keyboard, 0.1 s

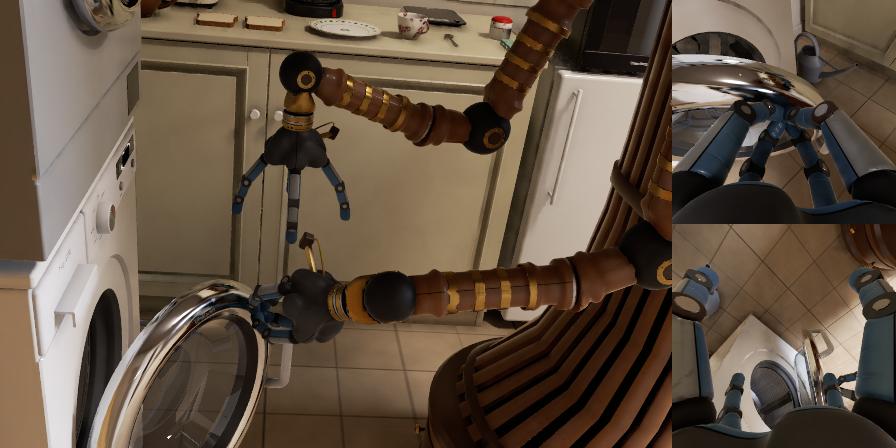R -30 646 1328, 0 100 0, 6 0 -100, 195, tips 0 -110 179, 109 0 179, 0 109 179, -109 0 179. L -67 726 1071, -73 49 48, 22 -50 84, 0, tips 0 8 175, 10 0 176, 0 -8 175, -11 0 176. Camera 1308, 4 45 89, 100 -9 0

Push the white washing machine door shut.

L> a8 w6 q1
